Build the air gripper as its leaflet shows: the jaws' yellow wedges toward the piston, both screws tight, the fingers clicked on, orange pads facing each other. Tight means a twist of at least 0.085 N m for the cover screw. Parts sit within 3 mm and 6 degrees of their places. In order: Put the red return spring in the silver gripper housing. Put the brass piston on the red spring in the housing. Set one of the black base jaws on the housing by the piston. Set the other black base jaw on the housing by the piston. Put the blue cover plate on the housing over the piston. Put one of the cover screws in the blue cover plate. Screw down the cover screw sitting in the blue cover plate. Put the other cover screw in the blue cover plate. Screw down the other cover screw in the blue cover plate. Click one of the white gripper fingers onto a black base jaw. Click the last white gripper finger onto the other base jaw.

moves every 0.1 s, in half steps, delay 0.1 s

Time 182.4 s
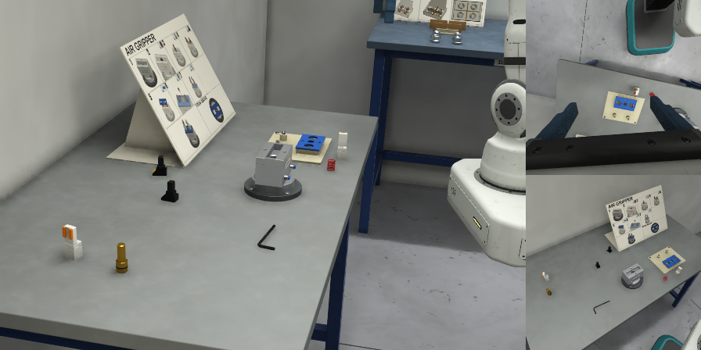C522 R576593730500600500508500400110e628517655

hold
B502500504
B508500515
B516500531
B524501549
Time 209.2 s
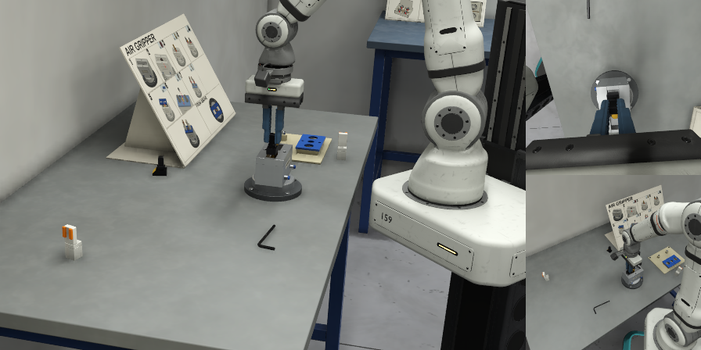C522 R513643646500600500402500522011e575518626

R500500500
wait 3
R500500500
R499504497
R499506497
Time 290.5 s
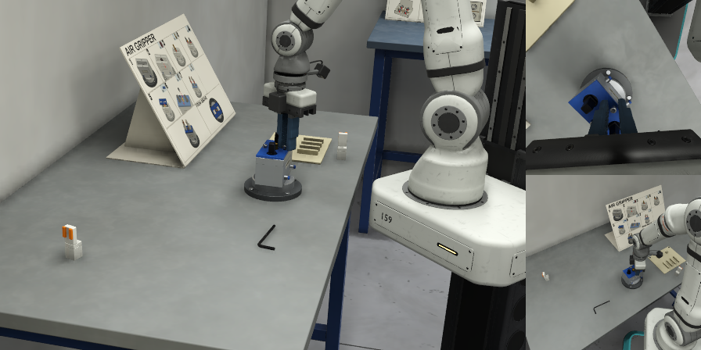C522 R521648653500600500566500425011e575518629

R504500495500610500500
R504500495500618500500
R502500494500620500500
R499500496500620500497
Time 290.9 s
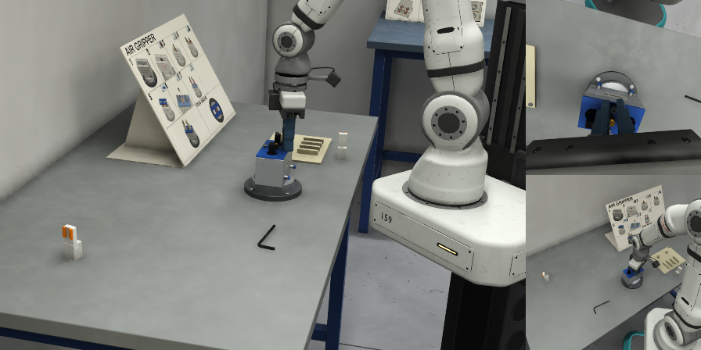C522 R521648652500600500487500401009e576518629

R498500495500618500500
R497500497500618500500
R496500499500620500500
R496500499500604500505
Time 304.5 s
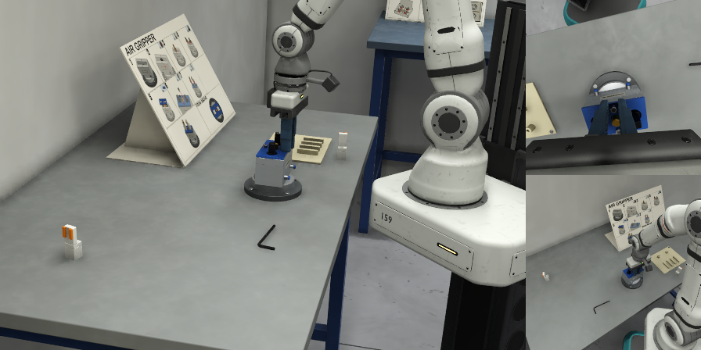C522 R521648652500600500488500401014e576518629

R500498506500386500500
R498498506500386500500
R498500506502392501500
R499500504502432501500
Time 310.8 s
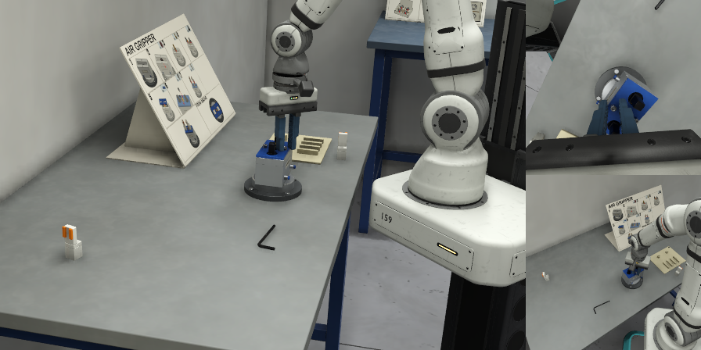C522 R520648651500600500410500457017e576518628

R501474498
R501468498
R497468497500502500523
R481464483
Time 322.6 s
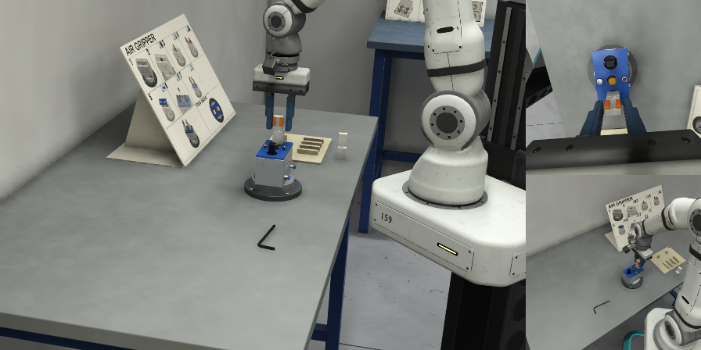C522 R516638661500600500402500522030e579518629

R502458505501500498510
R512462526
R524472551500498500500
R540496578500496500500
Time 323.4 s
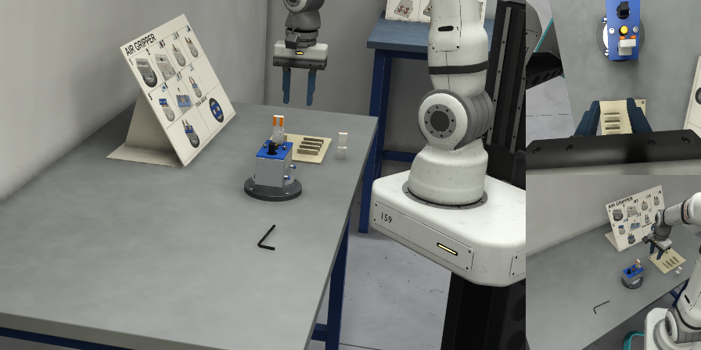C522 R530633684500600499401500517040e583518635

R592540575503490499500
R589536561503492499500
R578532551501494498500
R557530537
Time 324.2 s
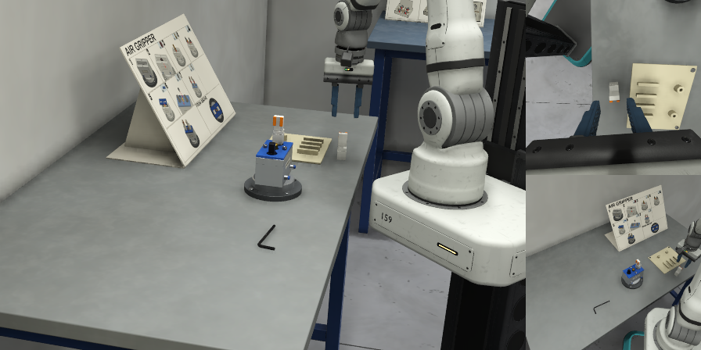C522 R556646704500600500400500509040e584520647

hold
hold
R499516502
R499532502
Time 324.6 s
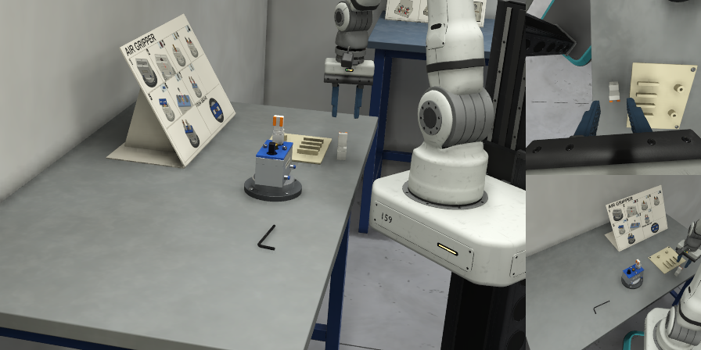C522 R556646704500600501400500509040e584520647

R499546502
R499552502
R499554502
R502554501
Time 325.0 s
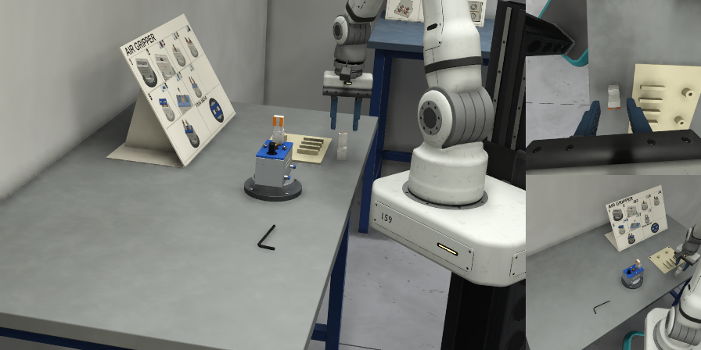C522 R556657705500600500400500509040e580524656

R501546498
R500538500
R500528500
R500518500
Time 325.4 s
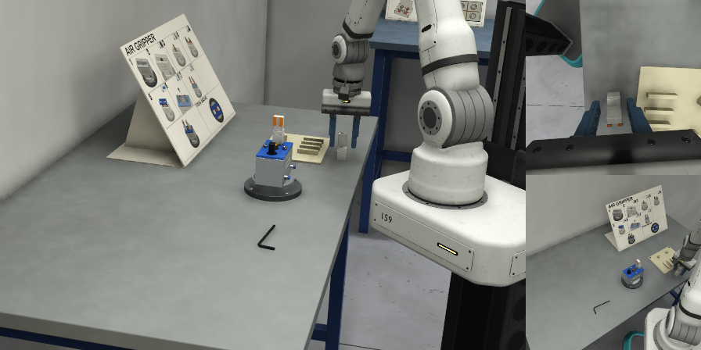C522 R556666705500600500400500509040e576528663

hold
hold
R500500500500500500470
hold
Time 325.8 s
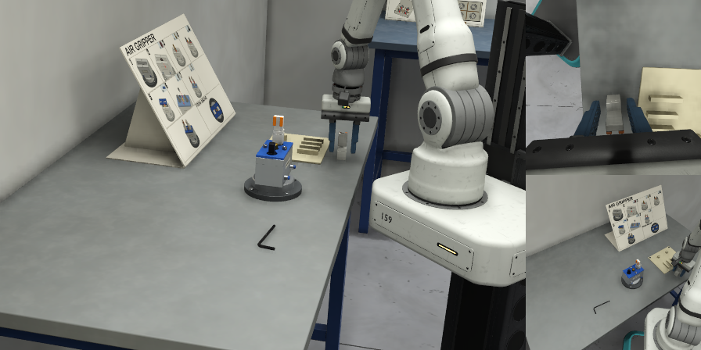C522 R556668705500600500400500509040e576528663

hold
hold
hold
hold
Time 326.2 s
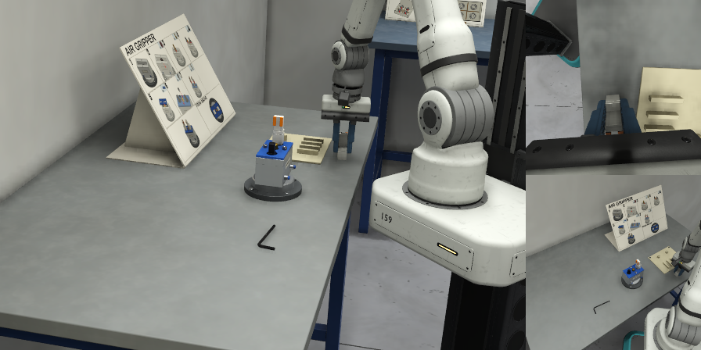C522 R556668705500600500400500509021e576528663

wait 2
R500492500
R497480497
R490460481500502500500
R483442458
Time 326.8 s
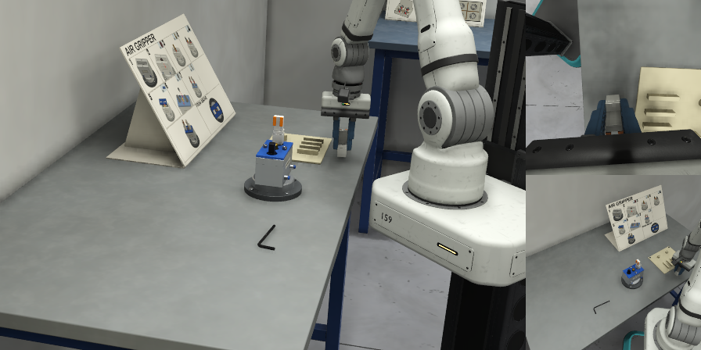C522 R555663703500600500401500510021e577526659

R475438427500502500500
R467442400500504500500
R464446386498506499500
R463450383498506499500
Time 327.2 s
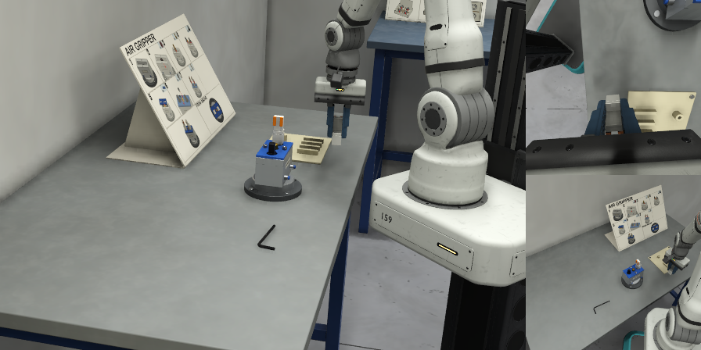C522 R548650683501600501401501513021e583518638

R463450387497506501500
R461450389497506501500
R451450392497506501500
R438448400497506501500
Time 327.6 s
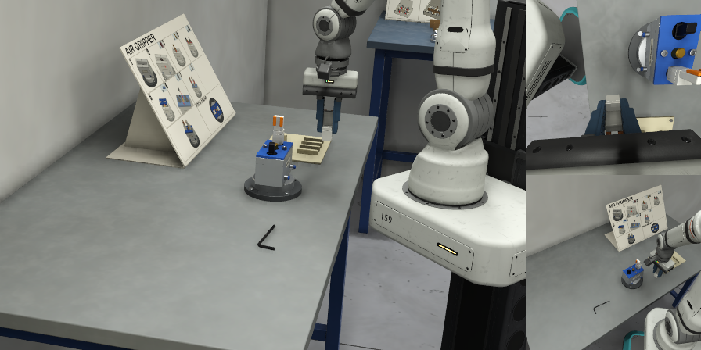C522 R540640659501600501402500517021e594516622

R418448420497506501500
R404454443497506501500
R401474467
R412496484497502501500
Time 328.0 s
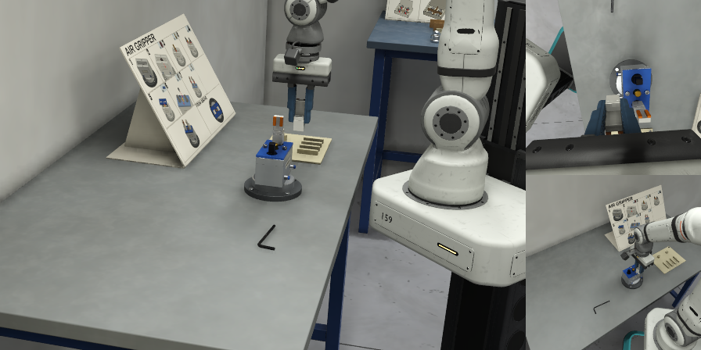C522 R521630646500600501402500521021e591516622

R443520495
R473534499
R491528501
R497518501
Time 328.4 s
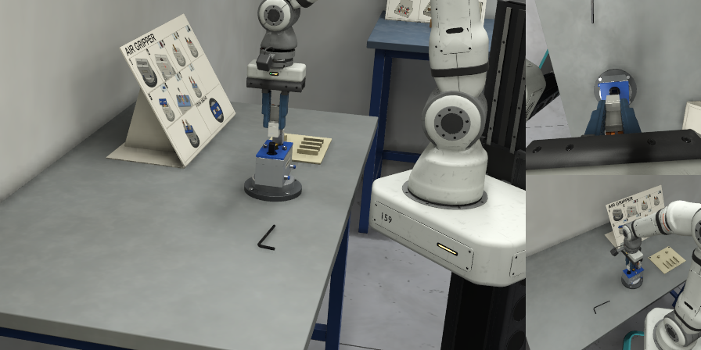C522 R513636646500600500402500522021e581517624

R499510502
R498506499
hold
R500502500
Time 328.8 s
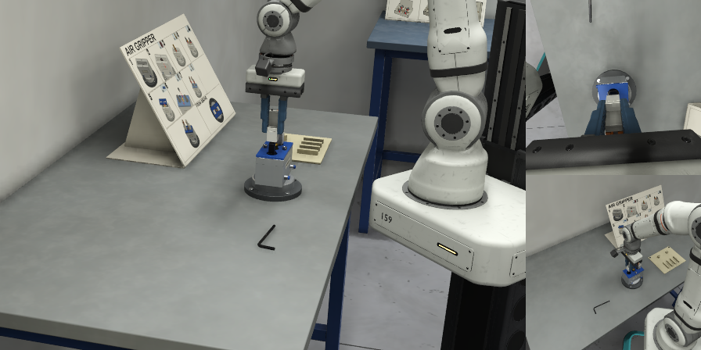C522 R513637646500600500402500522021e580517625

hold
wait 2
R500500500
R500504500
R500508500
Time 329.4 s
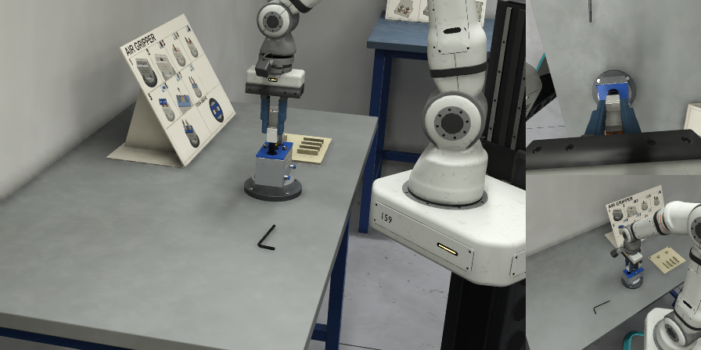C522 R513638646500600500402500522021e579517625

R499510502
R499510502
R500510500
R500498500
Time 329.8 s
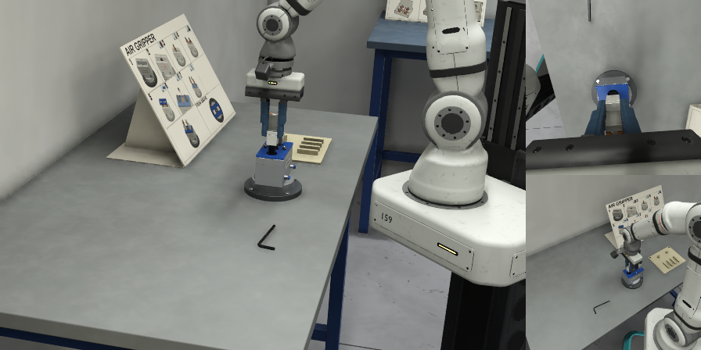C522 R513640646500600500402500522021e578518626

hold
hold
hold
hold
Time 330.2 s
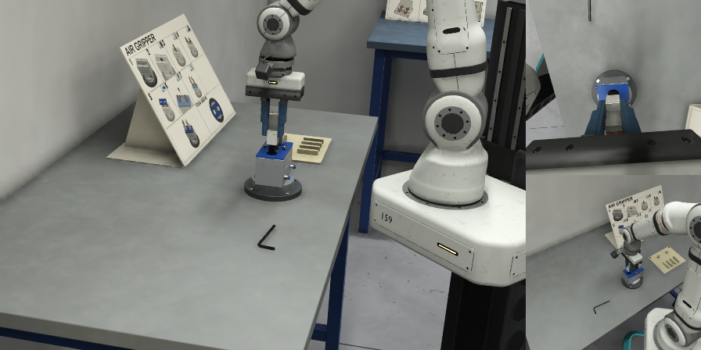C522 R513639646500600500402500522021e578518625

hold
R500500500
hold
R500502500
R498502499
R499502497
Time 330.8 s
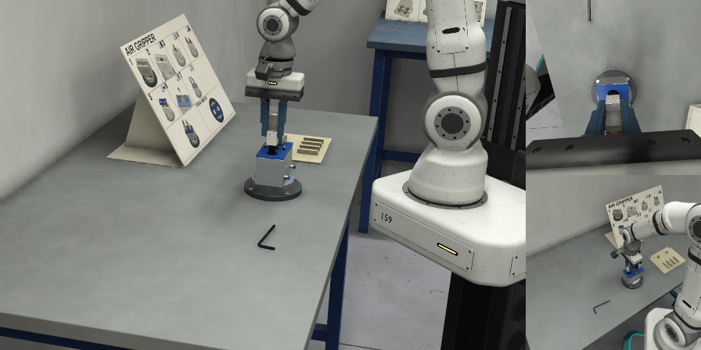C522 R512639646500600500402500522021e578518625

hold
R503500499
hold
R503500499
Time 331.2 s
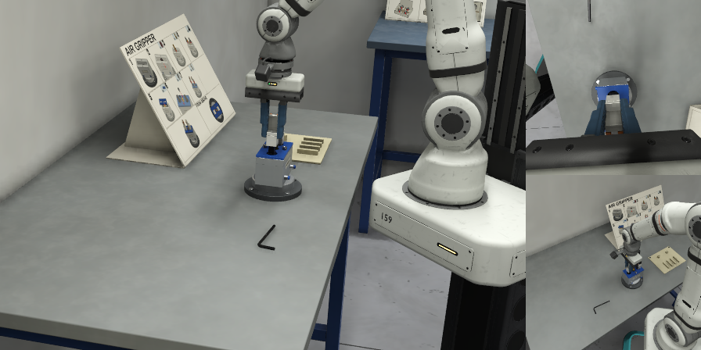C522 R513639645500600500402500522021e578518625

R500502500
R499504502
R500508500
R500510500
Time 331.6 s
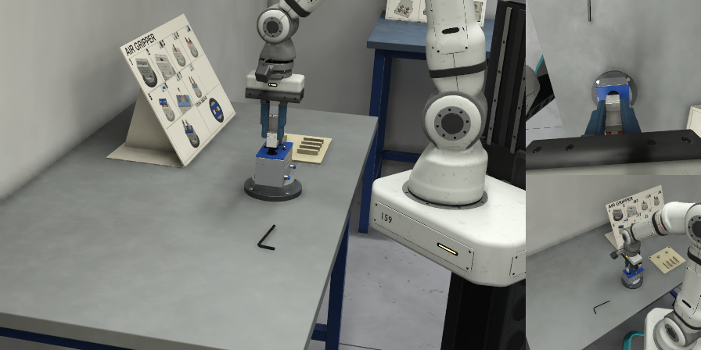C522 R513640645500600500402500522021e577518626

R500510500
R500512500
R500512500
R500512500
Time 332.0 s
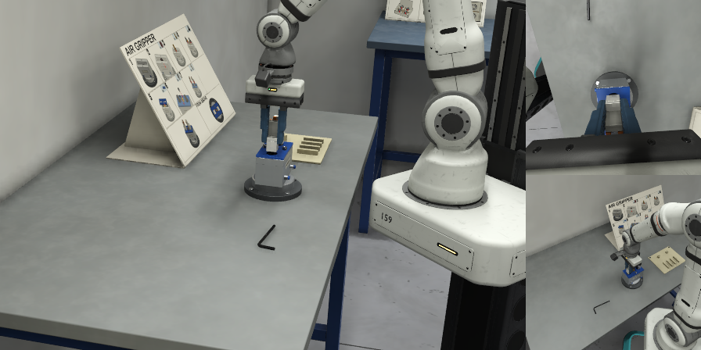C522 R513643645500600500402500522021e575518626

R500510500
R500508500
R500508500
R500500500
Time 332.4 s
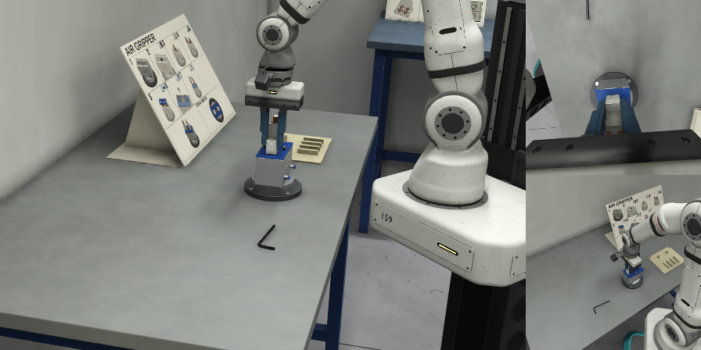C522 R513644645500600501402500522021e575518626

hold
hold
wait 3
R500500500500500500515
R500500500501500498509
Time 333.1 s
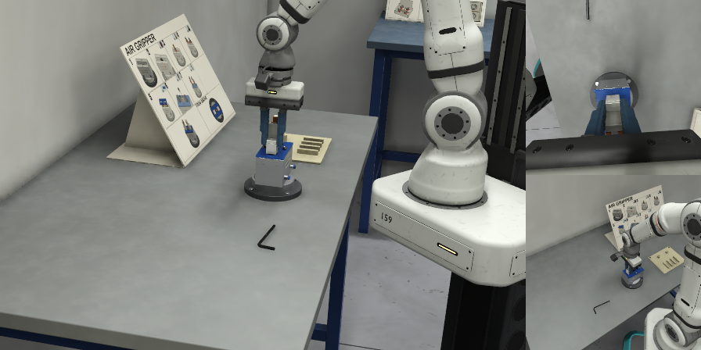C522 R513644645500600500402500522021e575518626

hold
R500500500
hold
hold
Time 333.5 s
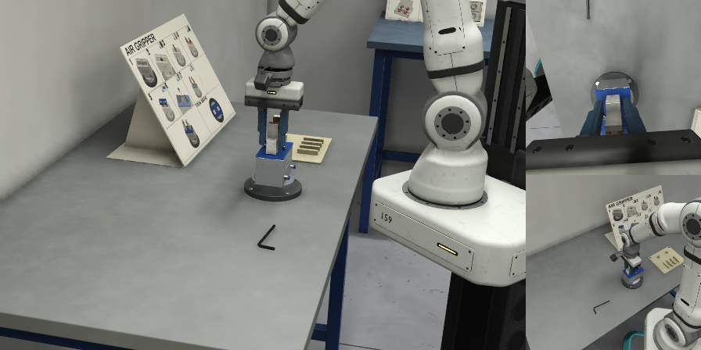C522 R513644645501600500402501522030e575518626

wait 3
R500488500
R500474500
R499462502
R499452502499500502530
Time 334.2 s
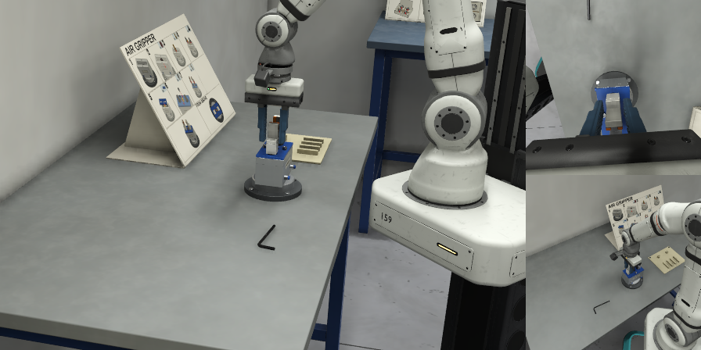C522 R513640645501600501402500522030e578518625

R499440502
R500430500
R511426498
R524430492
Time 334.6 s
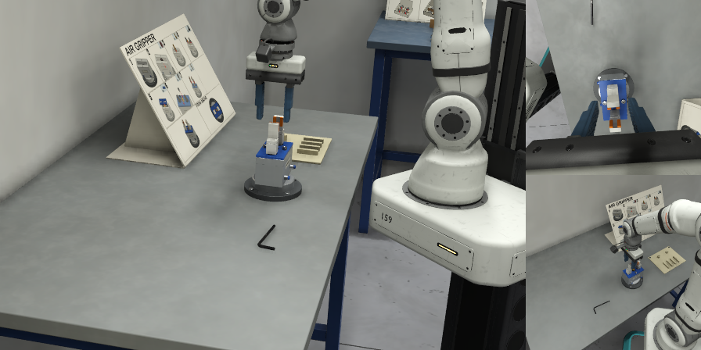C522 R513626646500600500402500522054e589516622

R534438489
R536448489
R531462490
R524474492
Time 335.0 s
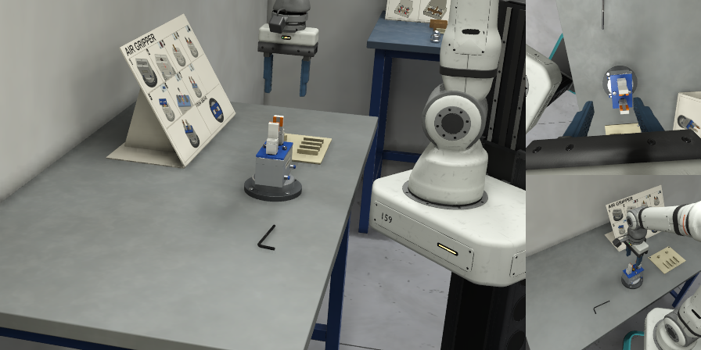C522 R520614644499600500402499522060e602516618

R513488494
hold
hold
hold
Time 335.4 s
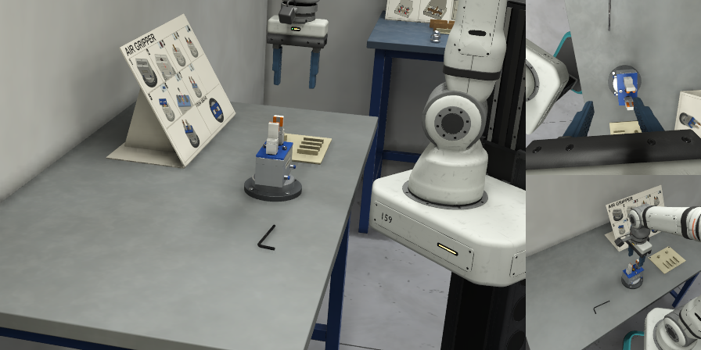C522 R522611642500600500402500522060e604516617

R500498500
hold
hold
hold
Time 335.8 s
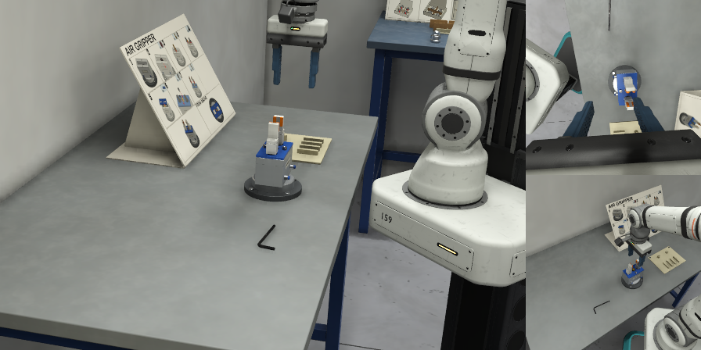C522 R522611643500600500402500522060e604516617

hold
hold
hold
hold
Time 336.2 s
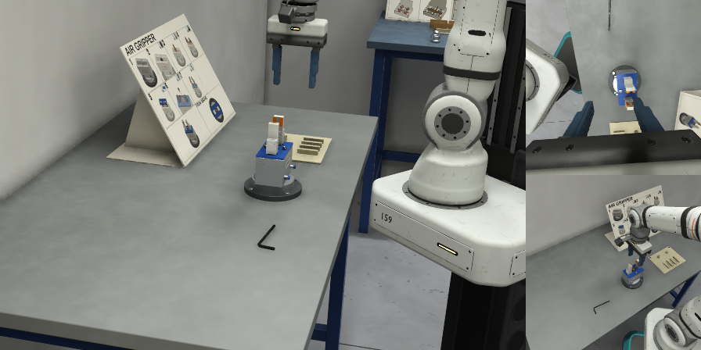C522 R522611643500600500402500522060e604516617

hold
hold
hold
hold
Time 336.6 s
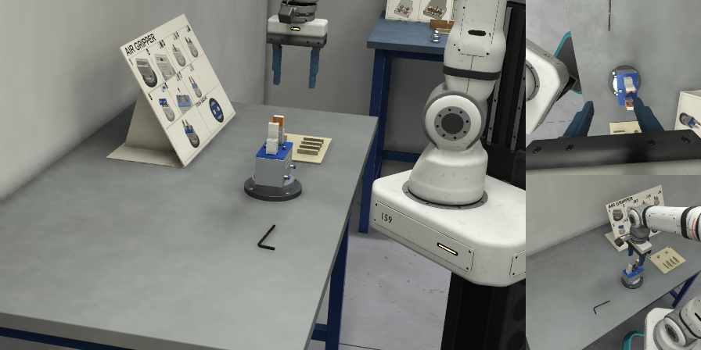C522 R522611643500600500402500522060e604516617

done
